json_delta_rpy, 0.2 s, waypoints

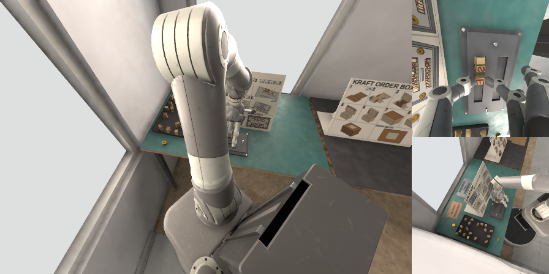R 272 -315 59, -9 12 -99, -59 80 15, 15, tips 0 -21 175, 30 96 176, 0 17 178, -30 94 176. Base. Head -42 54. Camera -6 107 679, 43 -40 -81, -68 -74 0

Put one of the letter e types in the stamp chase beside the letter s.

{"arm": {"position": {"x": -0.3, "y": 0.3, "z": -1.1}, "rotation": {"roll": -0.4, "pitch": 0.3, "yaw": -5.0}, "grip": 0.00, "thumb": {"thumb_x": 0.0, "thumb_y": 9.0, "thumb_z": -2.9}, "index": {"index_x": 0.0, "index_y": -0.1, "index_z": 0.1}, "middle": {"middle_x": 0.0, "middle_y": -14.5, "middle_z": -5.1}, "ring": {"ring_x": 0.0, "ring_y": -0.2, "ring_z": 0.6}}, "base": {"forward": 0.2, "left": 0.0, "turn_left": 0.0}}
